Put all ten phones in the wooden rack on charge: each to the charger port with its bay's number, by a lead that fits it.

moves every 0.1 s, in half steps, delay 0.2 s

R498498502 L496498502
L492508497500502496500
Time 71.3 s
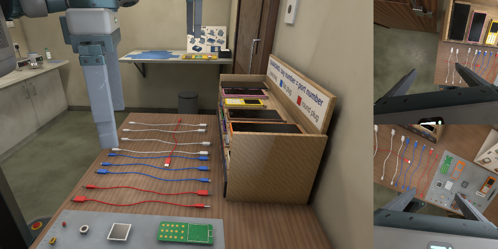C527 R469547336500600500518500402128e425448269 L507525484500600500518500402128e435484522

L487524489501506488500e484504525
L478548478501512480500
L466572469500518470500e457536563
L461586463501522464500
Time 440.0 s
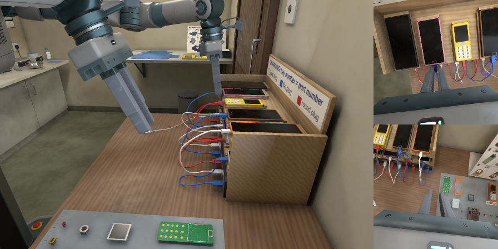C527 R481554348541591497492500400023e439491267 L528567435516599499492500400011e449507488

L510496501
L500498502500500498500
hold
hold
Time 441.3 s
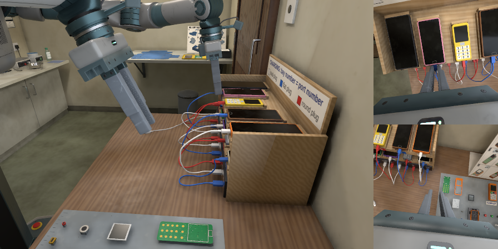C527 R481554348541591497492500400023e439491267 L528567435517599499492500400011e449507489

hold
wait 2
L496496502500500500514
L496496502500500500512
hold
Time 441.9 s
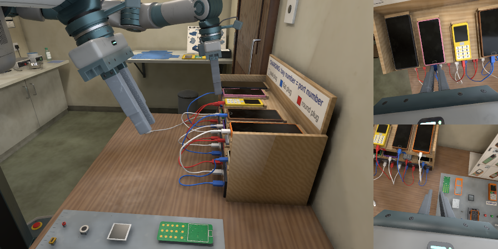C527 R481554348541591497492500400023e439491267 L528566435517598498492500400011e448507490

hold
hold
hold
L484478501
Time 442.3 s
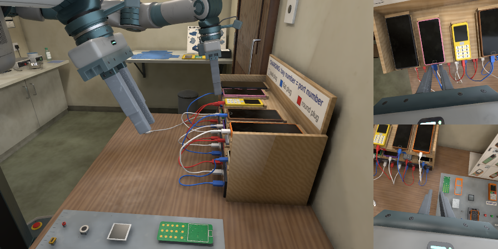C527 R481554348541591497492500400023e439491267 L527566435517598498492500400023e448507490

L470462502500502500504
L458460501500514500500
L450474500500526500500
L446488500500538502497
L446496500500546502500
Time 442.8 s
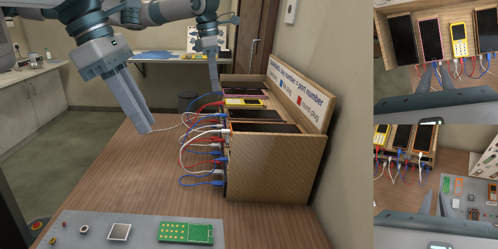C527 R481554348541591497492500400023e439491267 L524562435518598498490500400027e448506493

L448498500500550502500
L450498500500550500500
L452498500500550500500
L456498503500550500500
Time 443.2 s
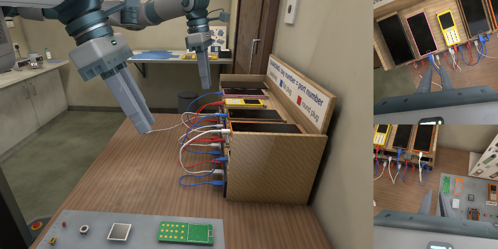C527 R481554348541591497492500400023e439491267 L517561435516598495469500405024e446507499

L456498503500550500500e490498527
L456498503500550500500
L456498503500550500500
L456498501500552502500
